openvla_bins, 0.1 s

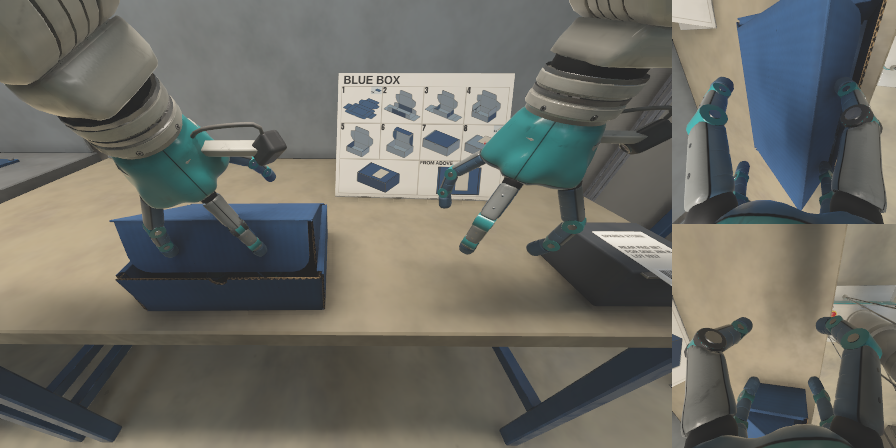R 184 -3 272, 0 69 72, -72 50 -48, 90, tips 0 -52 123, 52 0 123, 0 52 123, -52 0 123. L -142 -18 280, 0 41 91, 71 64 -28, 126, tips 0 73 123, 73 0 123, 0 -73 123, -73 0 123. Base. Head 0 36. Camera 1089, 0 -81 -59

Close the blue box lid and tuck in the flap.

128 128 128 128 128 128 183 128 128 128 128 128 128 128 128 128 128 128 128 128 131 130 123 128 128 255 128 128 128 128 128 128 128 128 128 128 128 128 128 128 128 128 128
